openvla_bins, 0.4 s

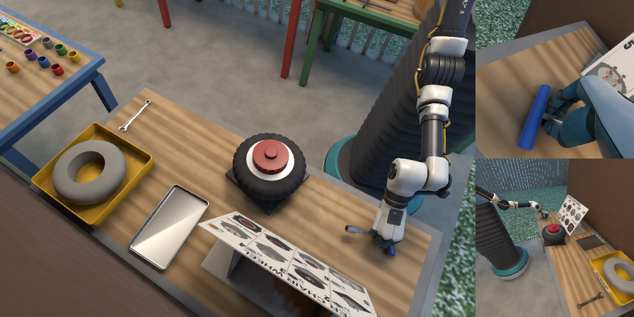R 424 229 872, 1 51 86, -23 84 -49, 4, tips 14 37 123, 24 56 126, 6 56 124, -11 43 56, -22 42 51. Base. Camera 887, -1 -51 -86

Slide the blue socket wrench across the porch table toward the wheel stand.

128 128 128 128 128 128 1 128 128 128 128 126 128 128 127 127 128 128 128 128 128 128 128 128 128
